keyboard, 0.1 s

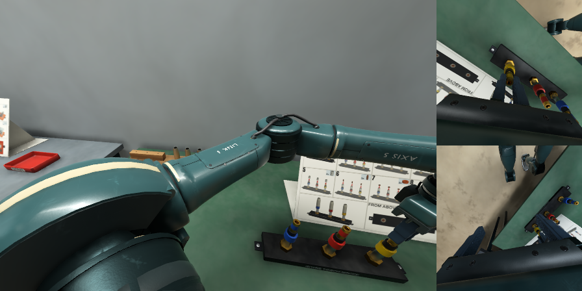R 326 148 -57, 0 100 0, -64 0 77, 110. L 407 346 177, 1 100 1, -97 1 -25, 15. Base. Head 50 32. Camera 489, 0 53 85, 100 0 0

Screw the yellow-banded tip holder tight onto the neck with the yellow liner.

L> e12 x8
